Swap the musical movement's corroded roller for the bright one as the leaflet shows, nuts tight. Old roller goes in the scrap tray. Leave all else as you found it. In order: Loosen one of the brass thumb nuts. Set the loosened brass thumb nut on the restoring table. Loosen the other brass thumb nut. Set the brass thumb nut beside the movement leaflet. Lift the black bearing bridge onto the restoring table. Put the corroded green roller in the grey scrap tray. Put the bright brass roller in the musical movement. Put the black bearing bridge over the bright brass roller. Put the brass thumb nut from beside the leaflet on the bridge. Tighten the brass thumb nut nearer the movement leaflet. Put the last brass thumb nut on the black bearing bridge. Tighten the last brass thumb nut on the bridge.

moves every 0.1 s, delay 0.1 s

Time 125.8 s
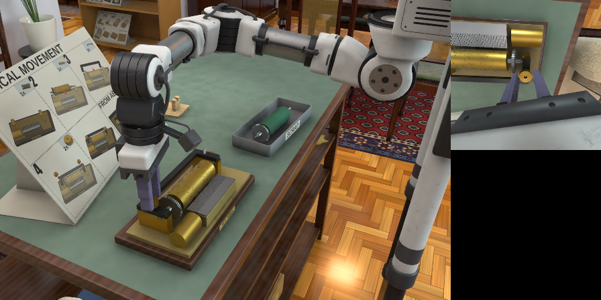C531 R472617393500600500496500400029e501566478

R500500500500443500500
R500501500500460500500
R500503500500480500500
R500502500500493500500
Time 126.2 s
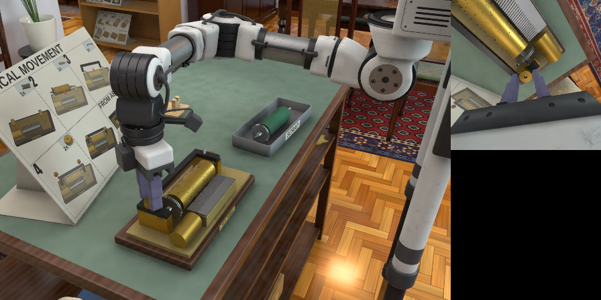C531 R471617393500600500560500420029e501569478

hold
hold
R500500500501500500470
hold
hold
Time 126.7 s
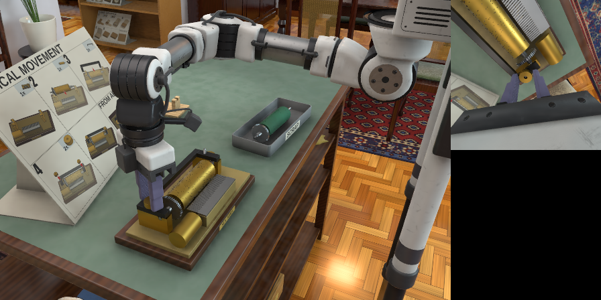C531 R471618393500600500563500422029e501569478

hold
hold
hold
R500500500499504500500
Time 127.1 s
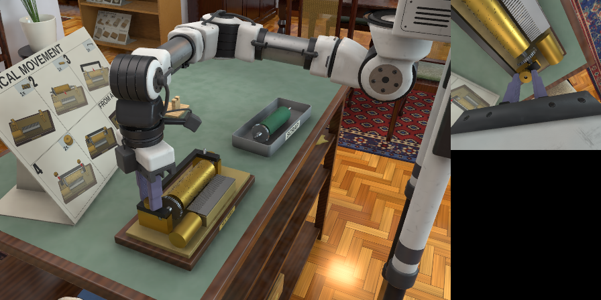C531 R471618393500600501563501422023e501569478

R500500500499523500500
R500500500500544500500
R500500500500554500500
R500500500500556500500
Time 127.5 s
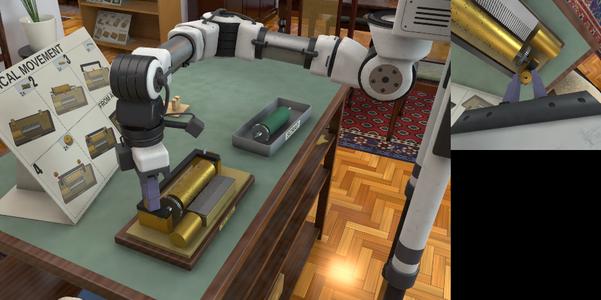C531 R471618394500600501534500406023e501568478

R500500500500557500500
R500500500500557500500
R500500500500556500500
R500500500500556500500e501496501
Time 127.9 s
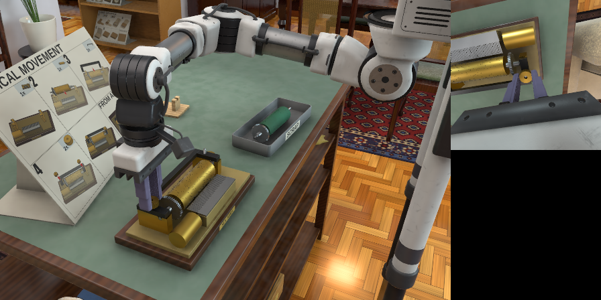C531 R472618394500600500453500412023e501565478

R500500500500557500500
R500500500500557500500
R500500500500556500500
R500500499500556500500
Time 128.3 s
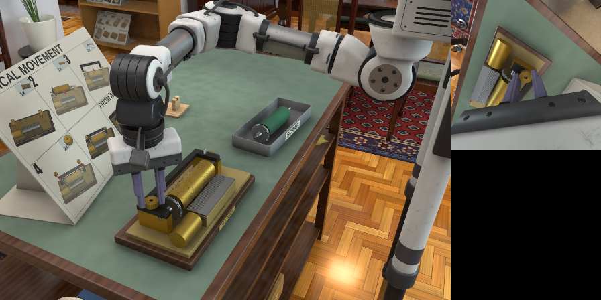C531 R472618393500600500403500476023e502563478

R500500499500557500500
R499500499500557500500
R499500499500556500500
R500500499500556500500
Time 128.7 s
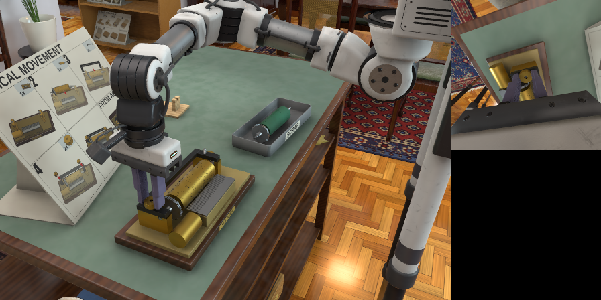C531 R472618393500600500412500547023e503559478

R499500500500557500500e502491499
R499500500500557500500
R499501499500557500500
R499501499500553500500
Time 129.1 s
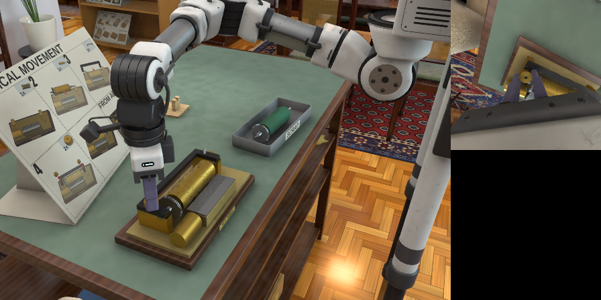C531 R472618393500600500486500599023e503554478

R499501499500533500500
R499501500500512500500
hold
hold
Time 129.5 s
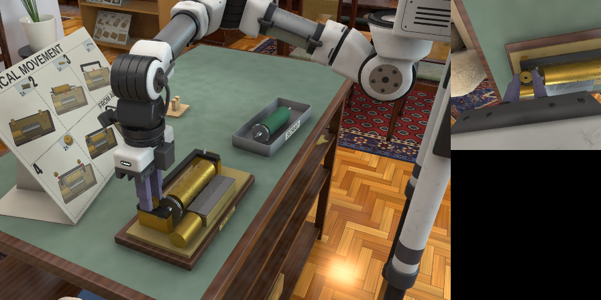C531 R472618393500600500536500593023e504551477

R499501500500500500514
R499501500500500500506
hold
hold
